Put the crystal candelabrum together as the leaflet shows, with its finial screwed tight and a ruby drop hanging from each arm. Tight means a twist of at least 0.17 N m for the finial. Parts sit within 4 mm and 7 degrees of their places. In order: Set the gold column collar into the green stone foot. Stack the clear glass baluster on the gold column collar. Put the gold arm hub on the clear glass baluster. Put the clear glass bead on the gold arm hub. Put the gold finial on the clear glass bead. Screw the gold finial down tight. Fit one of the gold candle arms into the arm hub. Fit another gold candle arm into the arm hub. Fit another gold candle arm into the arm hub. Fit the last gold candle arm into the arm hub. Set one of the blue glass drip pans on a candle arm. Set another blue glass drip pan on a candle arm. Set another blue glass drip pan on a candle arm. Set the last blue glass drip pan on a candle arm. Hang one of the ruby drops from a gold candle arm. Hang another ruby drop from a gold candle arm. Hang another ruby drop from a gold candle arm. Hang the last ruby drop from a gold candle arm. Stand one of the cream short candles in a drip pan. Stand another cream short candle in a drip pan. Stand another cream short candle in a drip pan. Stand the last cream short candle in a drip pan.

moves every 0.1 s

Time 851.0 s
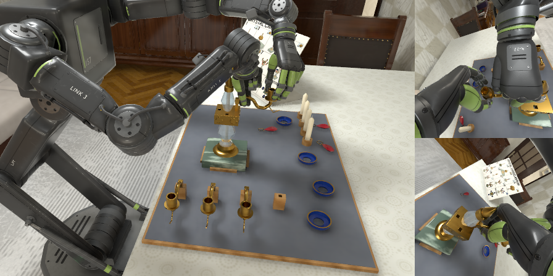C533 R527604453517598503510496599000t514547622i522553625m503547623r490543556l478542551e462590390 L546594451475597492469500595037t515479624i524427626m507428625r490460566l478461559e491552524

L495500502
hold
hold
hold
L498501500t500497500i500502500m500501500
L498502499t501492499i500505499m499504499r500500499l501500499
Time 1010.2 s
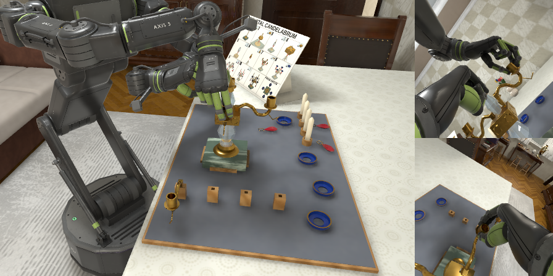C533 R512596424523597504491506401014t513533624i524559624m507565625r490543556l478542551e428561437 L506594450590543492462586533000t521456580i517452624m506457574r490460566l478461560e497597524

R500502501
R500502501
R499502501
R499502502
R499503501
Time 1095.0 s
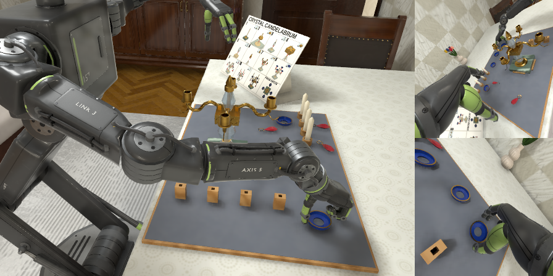C533 R571647387499600500597501525071t515504624i524590625m506590625r490540566l479539560e474588367 L511581528510599486435517574096t515512623i524394624m506394626r490460566l478461560e426560584

R499507498
R499505499
hold
hold
hold
Rt500506500i500495500m500495500
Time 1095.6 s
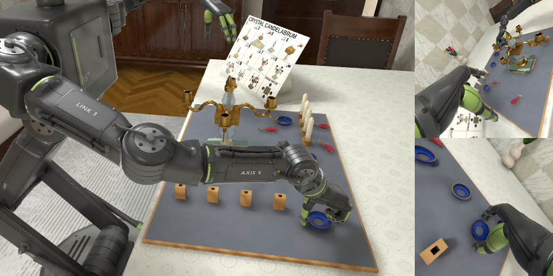C533 R571649387500600500597501525070t515505624i524590625m506590625r490540566l479539560e474589367 L511581528510599486435517574096t515512623i524394624m506394626r490460566l478461560e426560584

hold
Rt500505500i500495500m500495500
Rt500505500i500495500m500495500
Rt500505500i500495500m500495500
Rt500504500i500495500m500495500
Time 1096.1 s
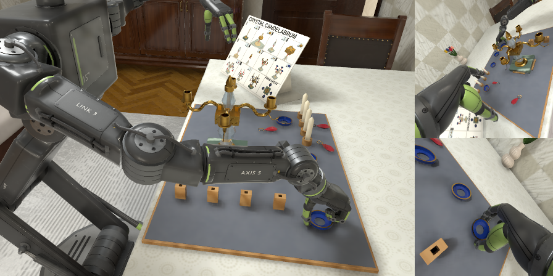C533 R571649387500600500597501525053t515513624i524581625m506581625r490540566l479539560e474589367 L511581528510599486435517574096t515512623i524394624m506394626r490460566l478461560e426560584

Rt500504500i500495500m500495500
Rt500499500i499500500m500495500
Rt500501500i499500500m500501500
Rt500507500i499497500m500499500r500500499l500500499
Rt501513499i500494500m500496499r500500497l500500497
Rt501515498i500492499m500493499l501500497
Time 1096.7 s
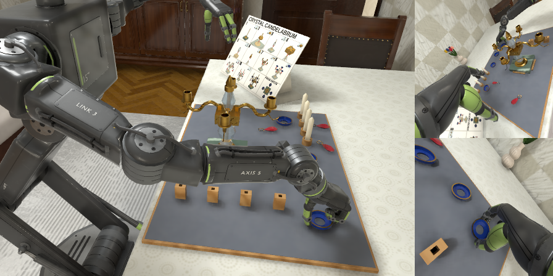C533 R571649387500600500597500525050t515515624i524579626m506578625r490540564l479539558e474589367 L511581528510599486435517574096t515512623i524394624m506394626r490460566l478461560e426560584

Rr500500497
Rt501515498i499490499m500492499r500500497l501501497
Ri499491499
Rr500500497l500500498
Rm500493498r500501497l500500498
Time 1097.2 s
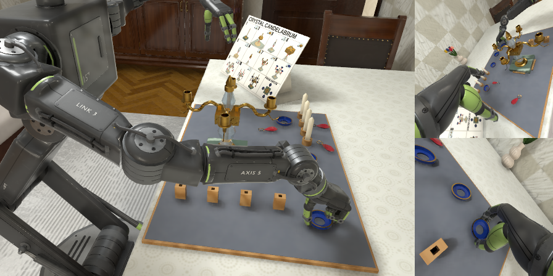C533 R571649387500600500597500525049t515515624i524579625m506577625r490540560l479540554e474589367 L511581528510599486435517574096t515512623i524394624m506394626r490460566l478461560e426560584

hold
hold
Rr500501498l500501498
hold
hold
Rr499501499l500501499
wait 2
R500499499
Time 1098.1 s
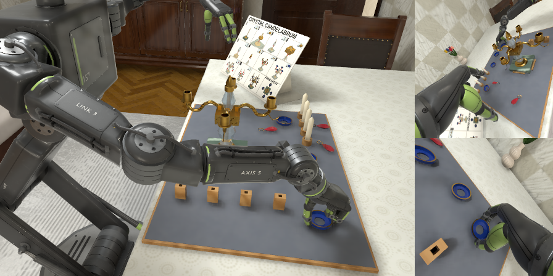C533 R571649387500600500597501525049t515515624i524579625m506577625r490543556l478542551e474589367 L511581528510599486435517574096t515512623i524394624m506394626r490460566l478461560e426560584

R500498499
R499495500
R499494500
R499492499
R499492500
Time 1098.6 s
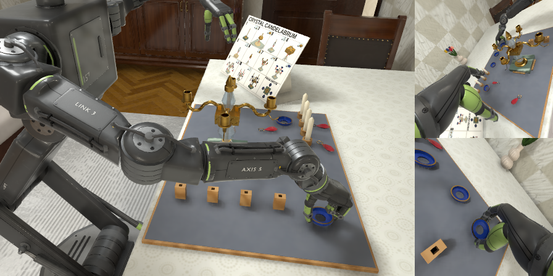C533 R571645387500600500597500525049t515515624i524579625m506577625r489543556l478542551e474588366 L511581528510599486435517574096t515512623i524394624m506394626r490460566l478461560e426560584

R499492499
R500492499
R500493499
R499496499
hold
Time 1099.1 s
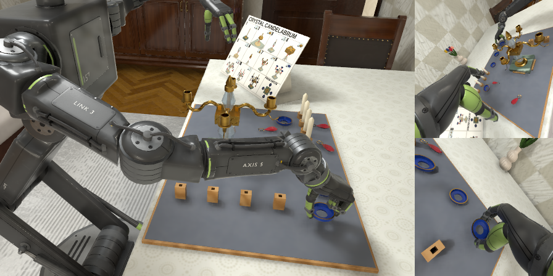C533 R571642387500600500597500525049t515515624i524579625m506577625r489543556l478542551e474586365 L511581528510599486435517574096t515512623i524394624m506394626r490460566l478461560e426560584

R499500499
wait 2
R498497499
R496493499500499500500
R493486499500498500500
R491479500500497500500e496487484
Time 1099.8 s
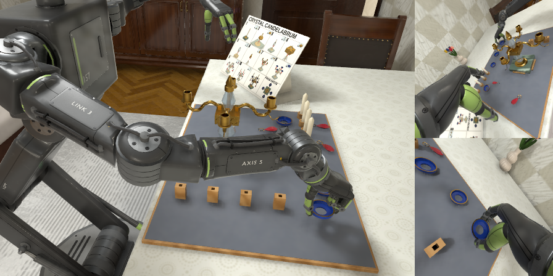C533 R569639387500600500596501526049t515515624i524579625m506577625r489543556l478542551e472585362 L511581528510599486435517574096t515512623i524394624m506394626r490460566l478461560e426560584

R488473500500497500500
R486471501500496500500
R484472502501495500500
R483473504501494500500
R480474506500493501500
